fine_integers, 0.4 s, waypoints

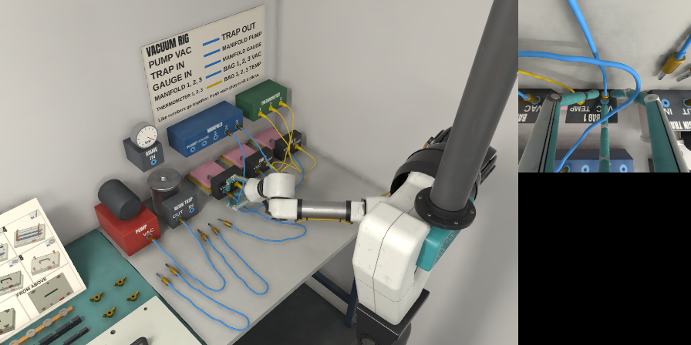R 696 -233 35, 78 -3 -63, 35 85 39, 26, tips 0 -19 199, 16 10 200, -17 10 200. Base. Camera -149 555 1101, 51 -57 -64, -74 -67 0
69574,-23305,3546,6276,21709,2594,2598,0,-1909,19924,1649,1007,19971,-1714,981,19993,0,0,0

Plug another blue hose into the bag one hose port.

68954,-23243,3095,5992,19981,2820,2579,0,-1960,19921,1588,1004,19964,-1702,987,19999,-3,4,0
